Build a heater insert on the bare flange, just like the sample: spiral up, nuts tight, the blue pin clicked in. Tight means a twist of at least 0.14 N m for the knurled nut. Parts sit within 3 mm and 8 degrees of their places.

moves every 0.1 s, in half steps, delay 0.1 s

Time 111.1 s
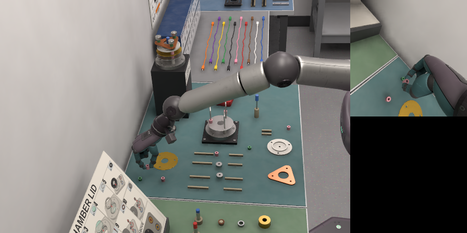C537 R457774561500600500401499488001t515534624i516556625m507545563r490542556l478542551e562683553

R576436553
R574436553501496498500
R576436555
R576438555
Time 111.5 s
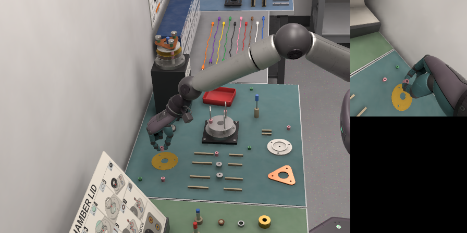C537 R470763570500600500401500486001t515534624i516556625m507545563r490542556l478542551e571666559

R579448557501498498500
R581458557
R586474561
R589486565e547452547
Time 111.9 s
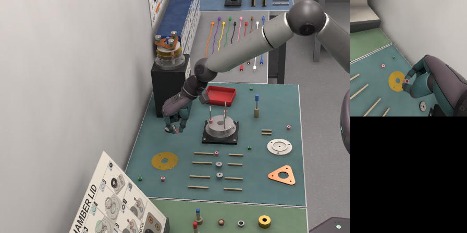C537 R484755581500600501401500485001t515534624i516556625m507545563r490542556l478542551e580653566

R590498567e544458550
R590502567e544462550
R592502568e544466550
R593500566e544468548
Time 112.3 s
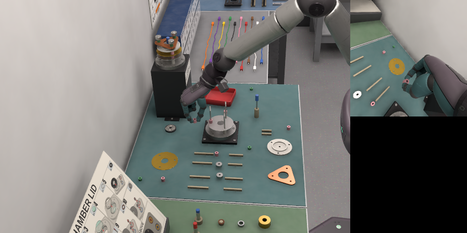C537 R500755592500600501401500485001t515534624i516556625m507545563r490542556l478542551e589646576

R593500566e546472544
R590502563t502513496e543476539
R583506558e536482535
R571506549e528488529
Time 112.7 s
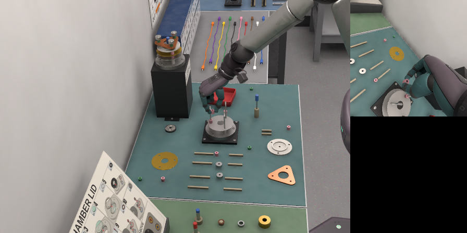C537 R515756604500600501401500485001t516534624i516556625m507545563r490542556l478542551e597641583

R552510538e517494523
R535512526e506500517
R520510514e500502511
R512506507e498502506
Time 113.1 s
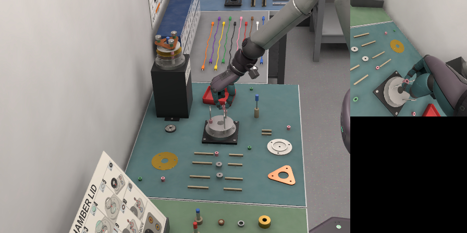C537 R523758609500600500401500485001t516534624i516556625m507545563r490542556l478542551e599640586

Re499502502
hold
hold
hold
hold
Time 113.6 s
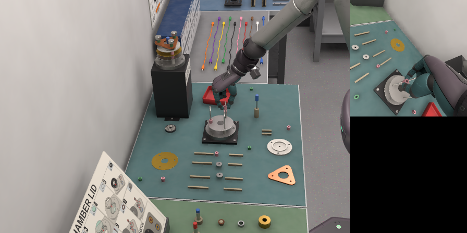C537 R523758609500600500401500485001t516534624i516556625m507545563r490542556l478542551e599640587

hold
R500500500
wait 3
R503500499
R501502498
R499506497
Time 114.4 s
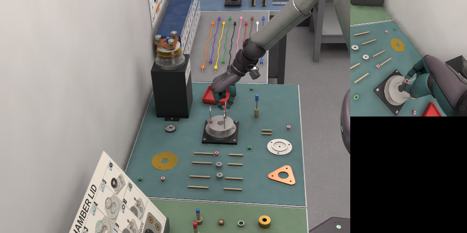C537 R523758609500600500401500485001t516534624i516556625m507545563r490542556l478542551e599640587

R498508499
R500508500
R502506501
R504506501
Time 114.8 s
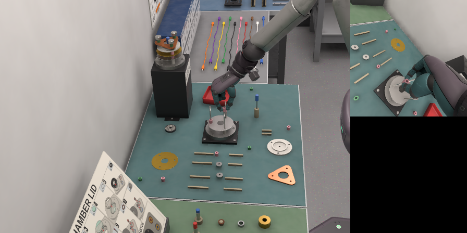C537 R522760609500600500401501485001t516534624i516556625m507545563r490542556l478542551e598641587

Rt500513496i502488496
R502504501
R502504501
R502504501
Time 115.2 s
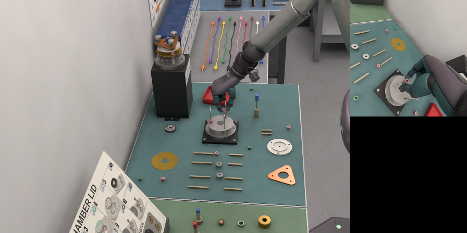C537 R523761609500600500401501485001t516534624i516556626m507545563r490542556l478542551e597641588

R502504501
hold
R503504499
R502506501
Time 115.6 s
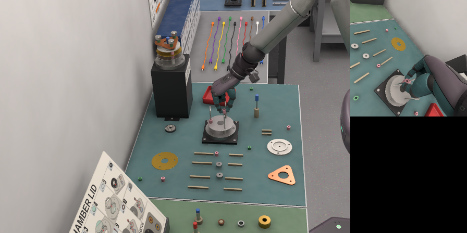C537 R522762609500600500401500485001t516535624i516557626m507545563r490542556l478542551e597642588

R502508501
R502508501
R503506499
R503506499
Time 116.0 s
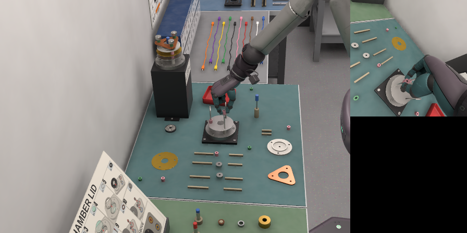C537 R522763609500600500401501485001t516535624i516556626m507545563r490542556l478542551e596642589

R503508499
R502508501
hold
R502502501
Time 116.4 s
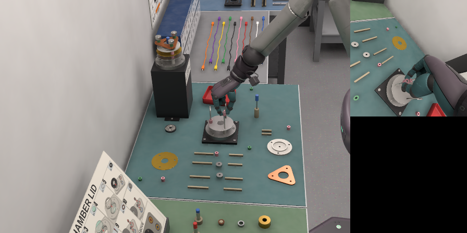C537 R523765609500600500401501485001t516535624i516556626m507545563r490542556l478542551e596643590

hold
hold
Rt500509497i502490496
Rt500503499i501497499
R503498499t500499500i500501500
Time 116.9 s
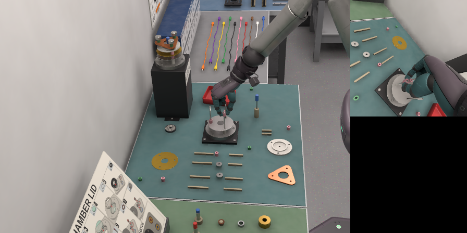C537 R523765609500600500401500485001t515534624i516556625m507545563r490542556l478542551e595643590

Rt500497500i499503500
Rt500495500i499505500
R502498501t500491500i499511499m500501503r500500503l500499502
Rt500494500i499508500m500499504r500499504l500498505
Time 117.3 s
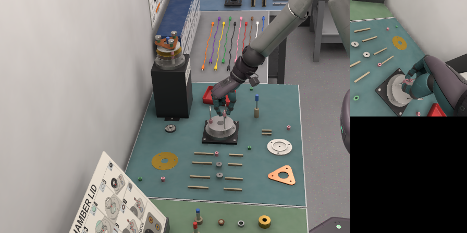C537 R523765609500600500401500485007t515530624i516561626m507545563r490542556l478541551e596643590

Rt500498500m499499508r500498507l500499504
Rt500500501i500502500m499500505r500499504
R502496501m499501504r500501503l501500502
R502492501m500500502r500500502
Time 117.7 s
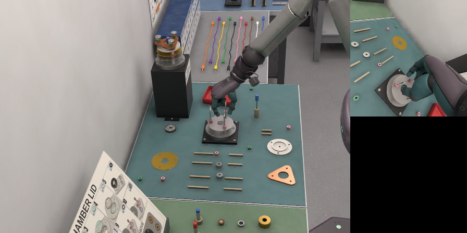C537 R523765609500600500401501485015t515526624i515568625m506544570r490541562l478540556e596643590

Rm500500502r500500502l500500502
Ri500499500m500500502l500500502
Rt500500499m500500502r500500502
Rm500500502
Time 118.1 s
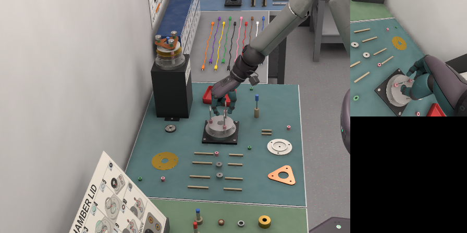C537 R522764609500600500401500485015t515526624i515569625m506544573r490541566l478540559e596642590

Rr500499501
R502496501m500500501l501499501
R503490499
R503482499
R499470497
R492462493
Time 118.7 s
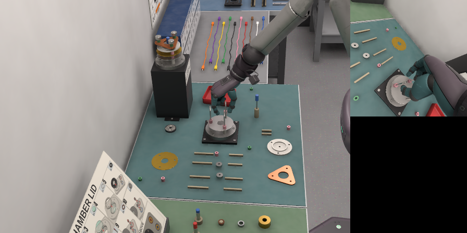C537 R522762609500600500401500485015t515526624i515568625m506544574r490540566l479539560e597641588

R476464478
R459474462
R439486446499502502500
R427494433
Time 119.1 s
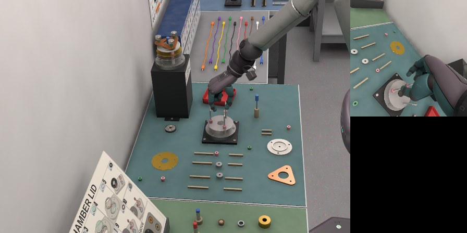C537 R517756604500600500401500485015t515526624i515568625m506544574r490540566l479539560e597641584

R420498428500504500500
R420500426e453528442
R420502426e452532440
R420506426499502502500e452536440
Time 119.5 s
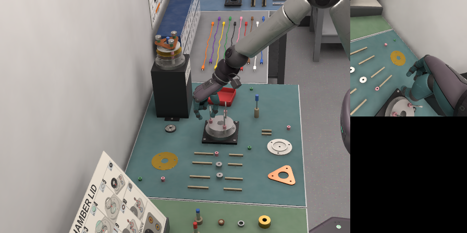C537 R503756592501600500401501487015t515526624i515568625m506544574r490540566l479539560e589645574

R421514431
R424524434499504502500
R428538435
R430548436
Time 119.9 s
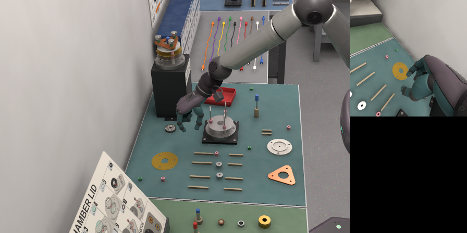C537 R489760579501600500401500488015t515526624i515568625m506544574r490540566l479539560e580654565

R431556439
R432556441
R433556439
R436554441
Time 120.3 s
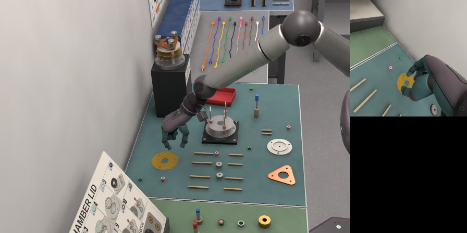C537 R476770568501600500401501488015t515526624i515568625m506544574r490540566l479539560e571666557

R446556450
R460554464
R477550481499502502500
R492542493
